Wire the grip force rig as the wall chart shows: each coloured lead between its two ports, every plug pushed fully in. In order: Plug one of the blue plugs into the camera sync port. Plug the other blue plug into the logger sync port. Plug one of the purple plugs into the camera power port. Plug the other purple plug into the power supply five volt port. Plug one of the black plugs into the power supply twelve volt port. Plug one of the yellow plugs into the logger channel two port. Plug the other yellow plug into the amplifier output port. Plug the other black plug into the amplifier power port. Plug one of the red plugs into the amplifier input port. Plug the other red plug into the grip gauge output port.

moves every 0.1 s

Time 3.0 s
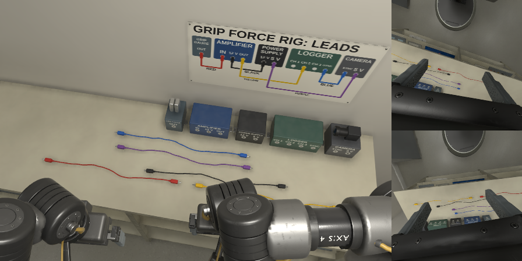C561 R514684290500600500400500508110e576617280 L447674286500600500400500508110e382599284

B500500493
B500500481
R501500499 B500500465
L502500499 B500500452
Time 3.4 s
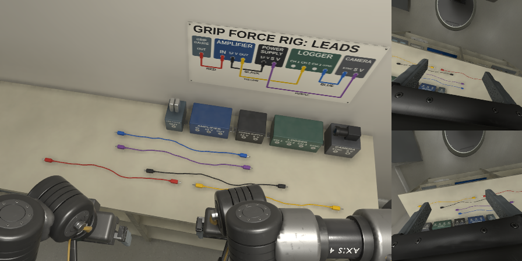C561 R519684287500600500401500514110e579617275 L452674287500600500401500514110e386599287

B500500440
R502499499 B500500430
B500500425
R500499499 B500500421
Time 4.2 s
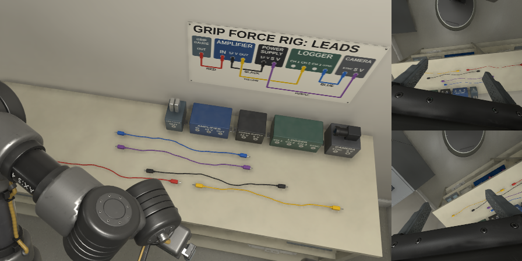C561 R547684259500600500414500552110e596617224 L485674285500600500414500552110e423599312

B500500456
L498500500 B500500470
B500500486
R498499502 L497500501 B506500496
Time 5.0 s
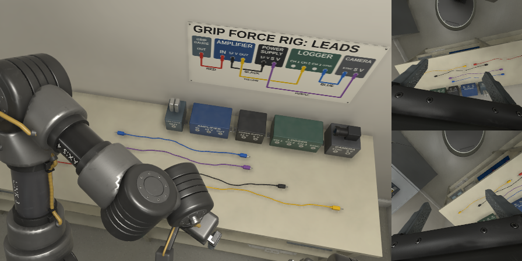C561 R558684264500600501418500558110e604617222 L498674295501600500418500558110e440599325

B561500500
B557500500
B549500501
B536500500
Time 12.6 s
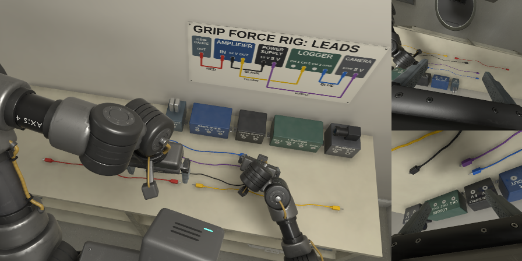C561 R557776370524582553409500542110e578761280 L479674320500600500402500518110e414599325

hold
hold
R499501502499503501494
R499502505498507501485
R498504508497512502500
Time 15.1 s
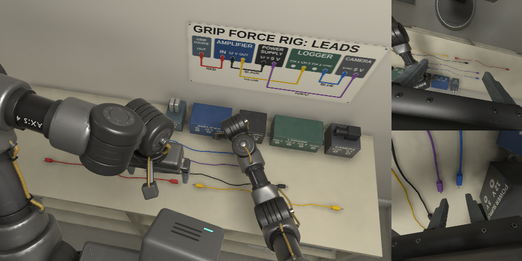C561 R548792388532595501498500600036e557743313 L479674320500600500402500518110e414599325

R494511507500515504500
R495510506501514504500
R495509505501512503497
R496507503501509503500
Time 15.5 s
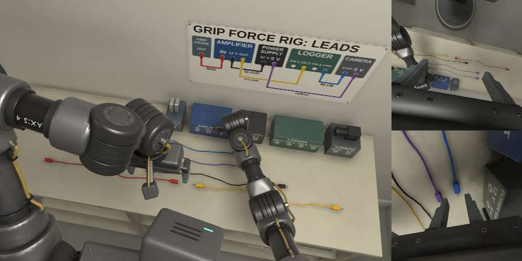C561 R546796390527596495516500599033e552739317 L479674320500600500402500518110e414599325

R497504503501507502500
hold
hold
R500501500
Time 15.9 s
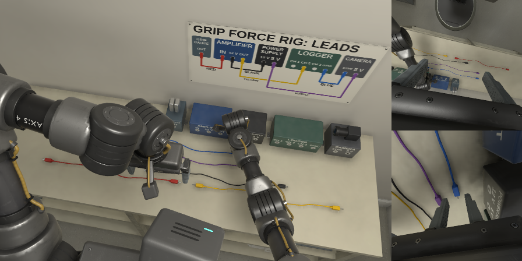C561 R546797390526597495520500598033e551738318 L479674320500600500402500518110e414599325

hold
hold
R500503500
R501506500500500500503
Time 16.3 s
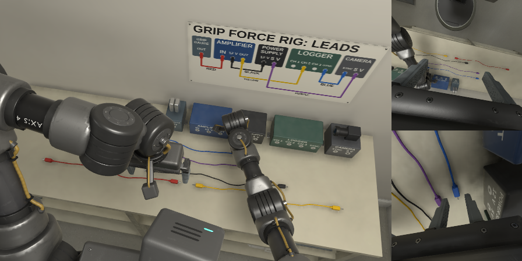C561 R546798390526597495520500598033e551738318 L479674320500600500402500518110e414599325

R501510499
R502513499
R502515499
R502515500500500500495
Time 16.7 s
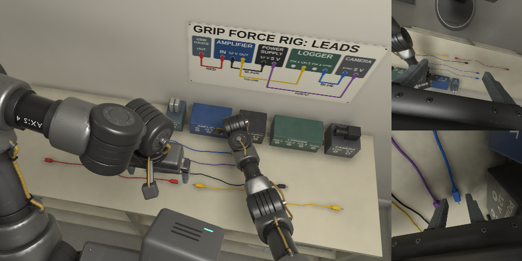C561 R546803390526597495520500598036e550738318 L479674320500600500402500518110e414599325

R501513500
R501511500
R500508499500500500504
R500505500
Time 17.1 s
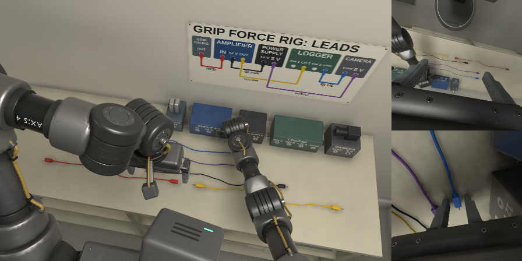C561 R547807390526597495520500598030e549737319 L479674320500600500402500518110e414599325

R500503500
R500502500
hold
hold
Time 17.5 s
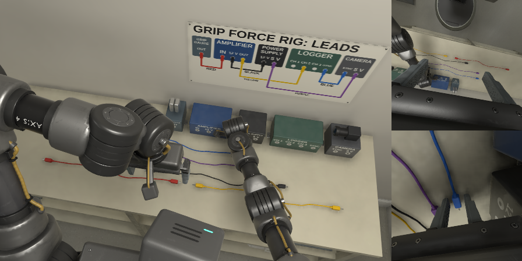C561 R547807390526596495520500598030e549737319 L479674320500600500402500518110e414599325

R500501500
hold
R500500500500500500493
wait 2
R500500500500500500493
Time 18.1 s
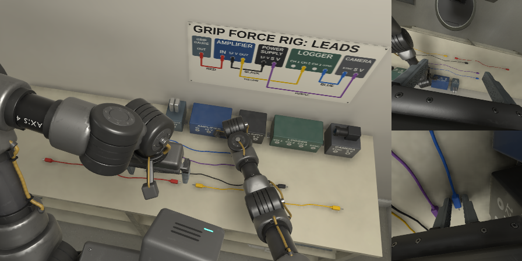C561 R547807390526596495520500598023e549737319 L479674320500600500402500518110e414599325

hold
R500500500500500500494
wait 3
R500501500500500500495
R500501500500500500504
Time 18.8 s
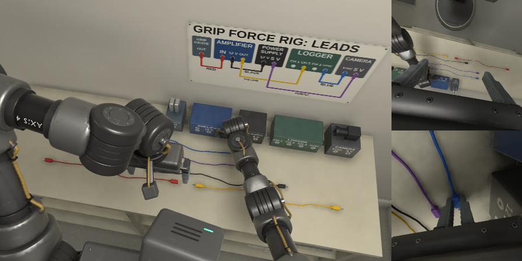C561 R547807390526597495520500598013e549737319 L479674320500600500402500518110e414599325

hold
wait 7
R502492499500499500500
R505483497500497500500
R512478496500495500500
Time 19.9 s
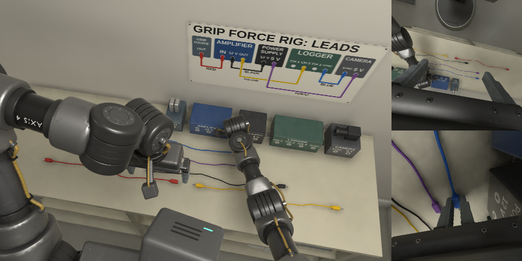C561 R548803390526597496518500598013e551739318 L479674320500600500402500518110e414599325

R519479493500493500500
R526483492500490500500
R532487491500487500500
R538491491499484500500
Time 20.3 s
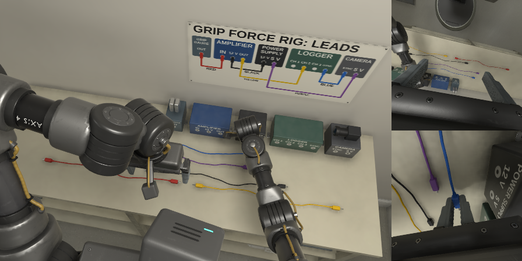C561 R558797387526597500503499600013e559744312 L479674320500600500402500518110e414599325

R541492491499483500500
R540495491499482500500
R538496492500483500500
R536499492500484500500
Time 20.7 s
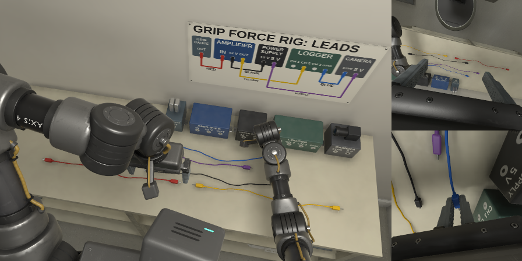C561 R571795384525597504483500599013e568749305 L479674320500600500402500518110e414599325

R535499492500484499500
R533500493500484499500
R534500493500484500500
R533500494500484500500
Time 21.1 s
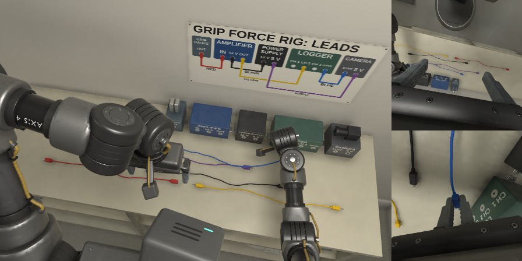C561 R586795381524597510460500592013e574752299 L479674320500600500402500518110e414599325

R534499493500483500500
R532500494500483500500
R533499494500484500500e511500495
R532500494500484500500
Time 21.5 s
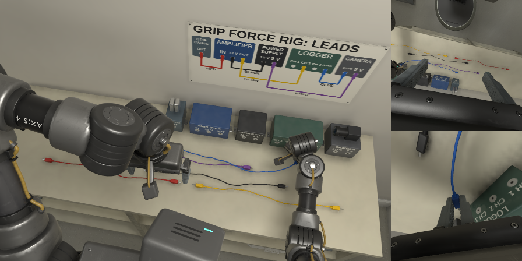C561 R598795379521597515441500581013e577754296 L479674320500600500402500518110e414599325

R532500494500484500500
R529501494500484500500
R529500495500484500500
R528500495500483500500
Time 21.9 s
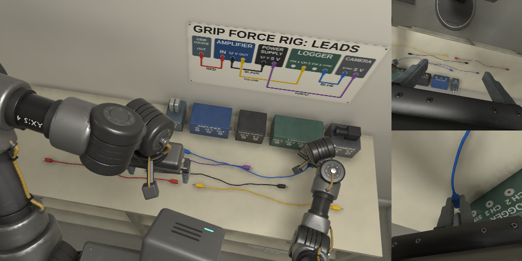C561 R610795376517597519425500566013e581753295 L479674320500600500402500518110e414599325

R528500496500483500500
R527502497500483500500
R527502499500483500500
R527502500500483500500
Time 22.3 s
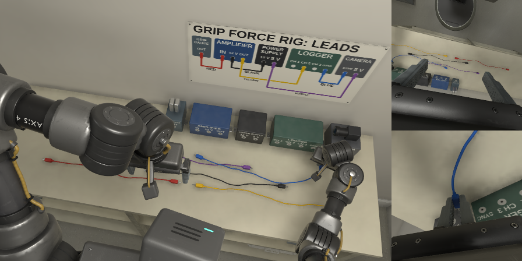C561 R620796376512597523412500548013e587751295 L479674320500600500402500518110e414599325

R527503501500483500500
R525504503500484500500
R524504505500485500500
R520504508500487500500
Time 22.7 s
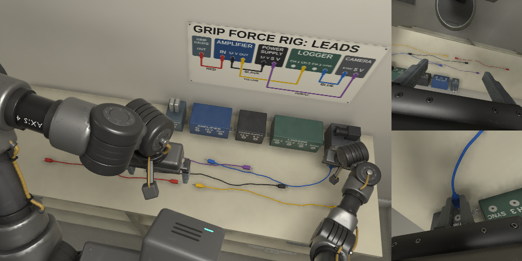C561 R630797377507597524404500528013e595745297 L479674320500600500402500518110e414599325

R517504509501489500500
R511503511501492500500
R508503510500495500500
R505501508
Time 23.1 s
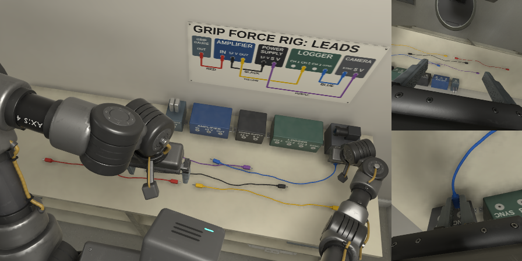C561 R634799381504597525402500519013e602738300 L479674320500600500402500518110e414599325

hold
R500500500
hold
hold
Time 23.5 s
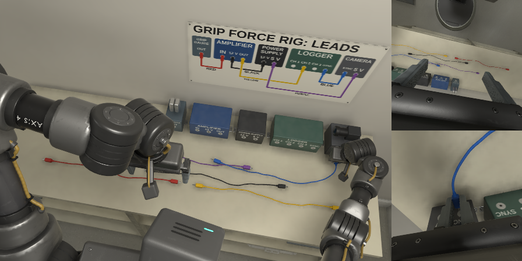C561 R634799381504597525402500518013e602737301 L479674320500600500402500518110e414599325

hold
R499500502
R499500505
R500499506
R500499506
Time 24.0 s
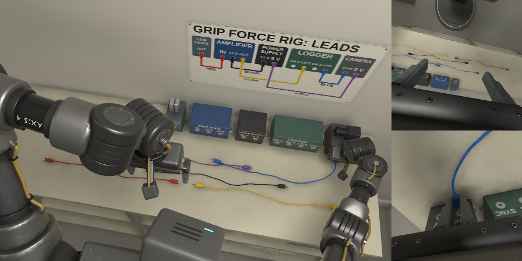C561 R634799383504597525402500518013e602736303 L479674320500600500402500518110e414599325

hold
hold
hold
R500500501
R501500502
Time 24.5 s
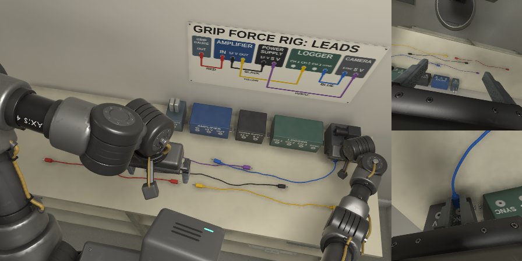C561 R634799383504597525402500519013e602735303 L479674320500600500402500518110e414599325

R501499503
R501499503
R501499504
R501500503
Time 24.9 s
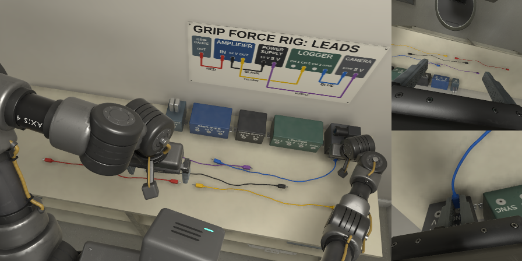C561 R635799385504597525402500518013e603734305 L479674320500600500402500518110e414599325

hold
hold
R501500502
R501500503
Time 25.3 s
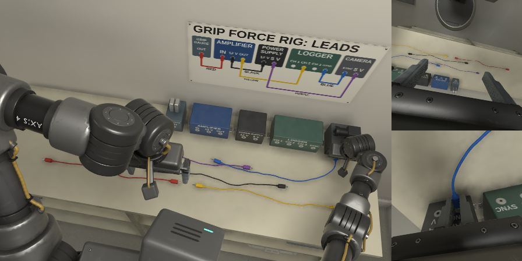C561 R635799385504597525402500518013e603733305 L479674320500600500402500518110e414599325

R501500504
R501499504501500499500
R501500504
R501500504
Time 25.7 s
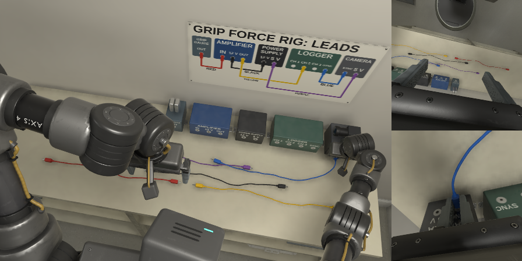C561 R635799386505597525402500518013e603733306 L479674320500600500402500518110e414599325

hold
hold
hold
R501499505
R501499506
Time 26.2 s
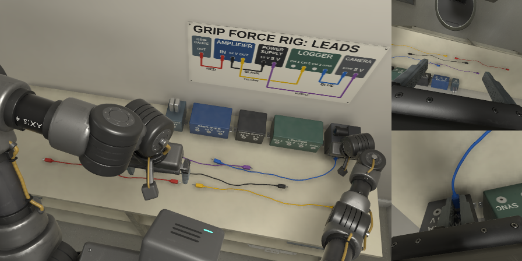C561 R635799386505597525402500518013e603732306 L479674320500600500402500518110e414599325

R501499508
R502499509
R502499510
R502499510
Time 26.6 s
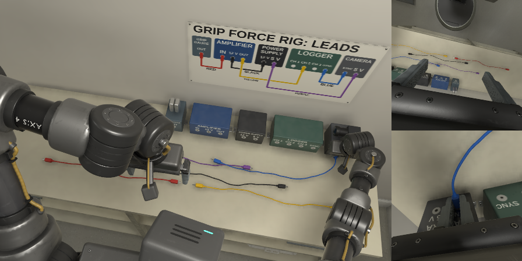C561 R635799387505597524402500518013e603729308 L479674320500600500402500518110e414599325

hold
hold
hold
R502499509502500500500
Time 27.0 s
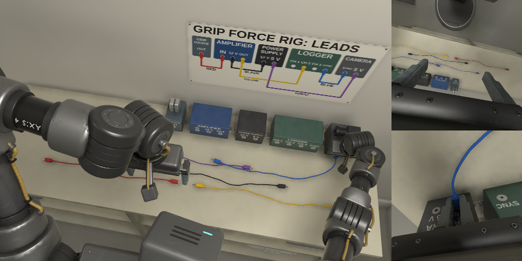C561 R635799387505597524402500518013e603729309 L479674319500600500402500518110e414599325

R502500510
R502500511
R502500512
R502500513
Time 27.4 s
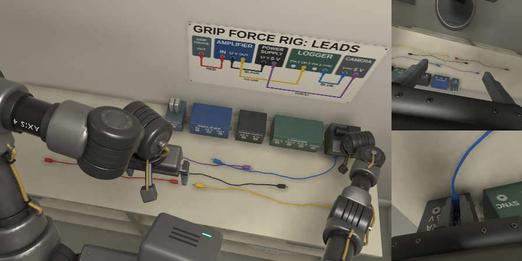C561 R635799387504597524402500518013e603727310 L479674319500600500402500518110e414599325

hold
hold
hold
R502500510
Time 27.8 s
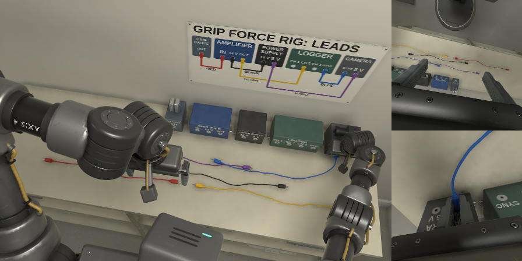C561 R635799388504597523402500518013e603727310 L479674319500600500402500518110e414599325

R502500507
R501500505
R501500503
R500500501
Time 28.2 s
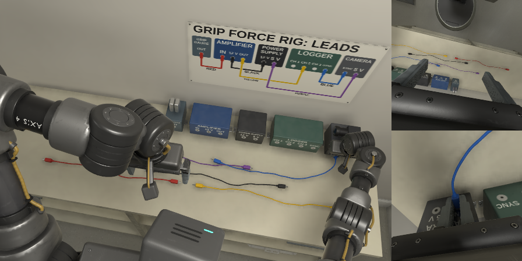C561 R635799388504597524402500518013e603729308 L479674320500600500402500518110e414599325

R499500499
R499499498
R500499498
hold
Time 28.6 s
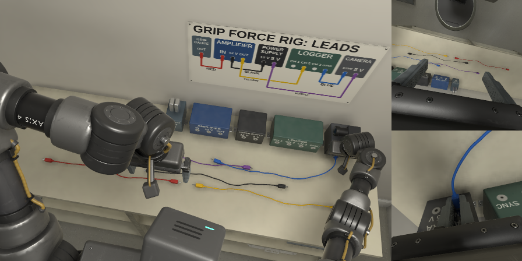C561 R635799388505597526402500518013e603732307 L479674321500600500402500518110e414599325

hold
R500499498500500500516
L500500499
hold
hold
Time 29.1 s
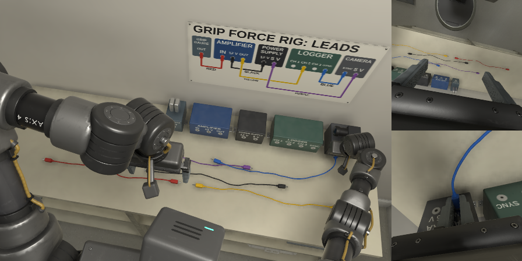C561 R635799388504596526402500518013e603731307 L479675321500600500402500518110e414599325

R499499498
hold
hold
hold
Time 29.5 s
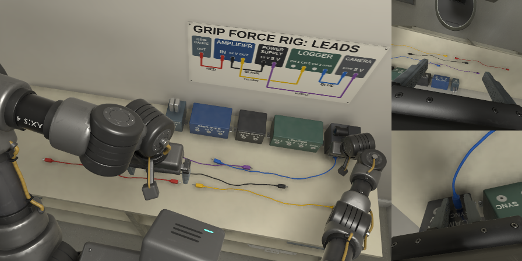C561 R635799387505596526402500518029e603732306 L479674320500600500402500518110e414599325

R500498500
R500492499
R499487498
R499485497
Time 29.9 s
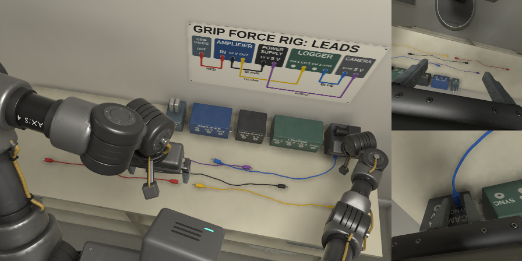C561 R635796386505596526402500518029e603732306 L479675320500600500402500518110e414599325

R499488497
hold
hold
hold
hold
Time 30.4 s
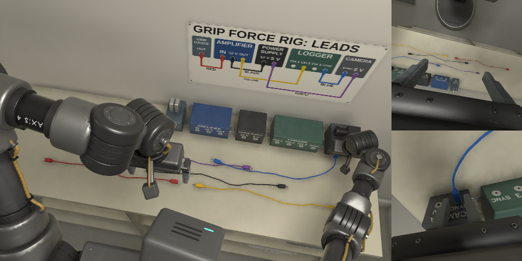C561 R635793386505597526402500518029e603733305 L479675320500600500402500518110e414599325

R492497497499499500500
R483495493498499500500
R473494490496498501500
R469494488496498501500
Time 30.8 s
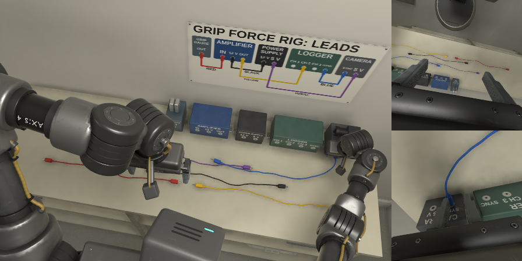C561 R628792383504597523401500516029e599736305 L479674320500600500402500518110e414599325

R466495492496497501500
R465499495497496500500e478511503
R464500500497495500500
R463501501498495500500
